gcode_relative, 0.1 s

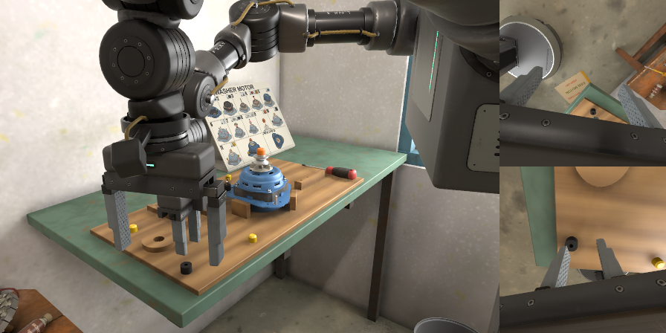R 515 37 64, 0 0 -100, -8 -100 0, 40. L 420 272 205, 0 0 -100, 100 1 0, 110. Base. Camera 217 611 430, 27 -91 -32, -96 -29 -1

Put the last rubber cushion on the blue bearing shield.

T1 G91 G1 X-0.6 Y5.4 Z-1.1
